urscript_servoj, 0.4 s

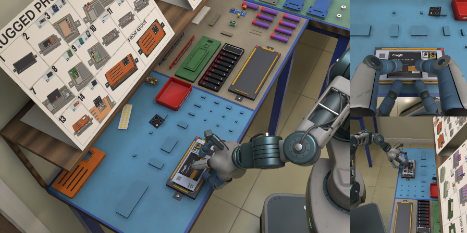R joints 84 -136 15 108 50 35 174, 481 -4 52, 58 -27 -77, -79 -42 -45, 40, tips 0 -30 157, 30 0 158, 0 30 157, -30 0 157. Torso joints 427. Base. Camera 434 551 1061, 12 -58 -81, -99 -10 -8
servoj([1.4709, -2.3795, 0.2537, 1.8765, 0.8700, 0.6160, 3.0287])
rq_move(191)
set_thumb([0.000, -0.030, 0.157])
set_index([0.030, 0.000, 0.158])
set_middle([0.000, 0.030, 0.157])
set_ring([-0.030, 0.000, 0.157])
set_torso([0.427])
set_base([0.000, 0.000, 0.0000])

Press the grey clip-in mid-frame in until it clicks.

servoj([1.4820, -2.3867, 0.2578, 1.8822, 0.8608, 0.6005, 3.0440])
rq_move(182)
set_thumb([0.000, -0.036, 0.157])
set_index([0.035, 0.000, 0.158])
set_middle([0.000, 0.035, 0.158])
set_ring([-0.035, 0.000, 0.157])
set_torso([0.431])
set_base([0.000, 0.000, -0.0001])
